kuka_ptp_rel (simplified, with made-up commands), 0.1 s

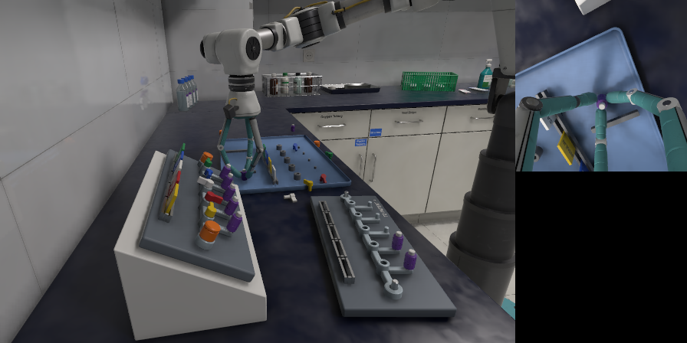R joints 57 58 -63 78 -107 84 -80, 551 -381 24, 0 0 -100, 13 -99 0, 14, tips 0 -13 200, 13 7 200, -12 7 200. Torso joints 441. Base. Camera 947 233 326, -53 -75 -38, -81 58 -2

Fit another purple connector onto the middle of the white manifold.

GRIP(0.0)
